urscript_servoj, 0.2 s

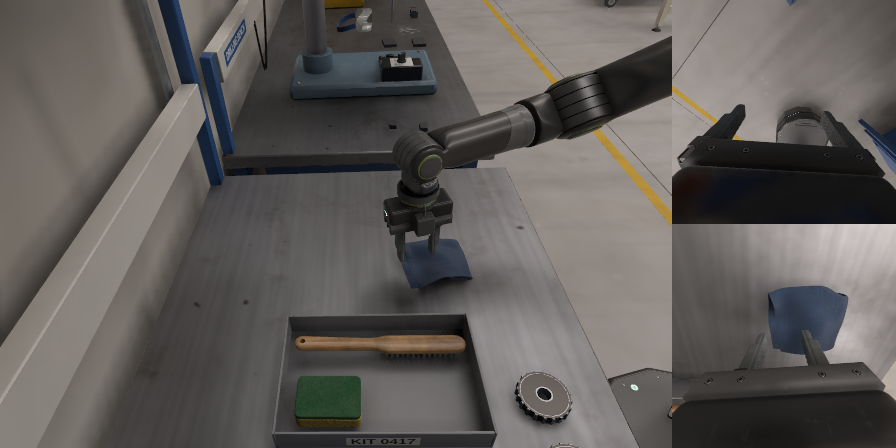R joints 27 48 51 44 -91 101, 497 -602 954, -4 3 -100, -84 54 5, 50. L joints 44 9 54 10 -97 5, 641 234 950, 0 0 -100, 0 -100 0, 110. Torso joints 879. Camera 1010 -242 1547, -50 -57 -65, -72 69 -5
servoj([0.4704, 0.8423, 0.8829, 0.7682, -1.5890, 1.7655]) # right
rq_move(140) # right
servoj([0.7630, 0.1491, 0.9467, 0.1777, -1.6900, 0.0935]) # left
rq_move(0) # left
set_torso([0.879])

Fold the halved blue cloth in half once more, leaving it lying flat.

servoj([0.4931, 0.8201, 0.8043, 0.7433, -1.5425, 1.7282]) # right
servoj([0.7641, 0.1488, 0.9431, 0.1773, -1.6879, 0.0932]) # left
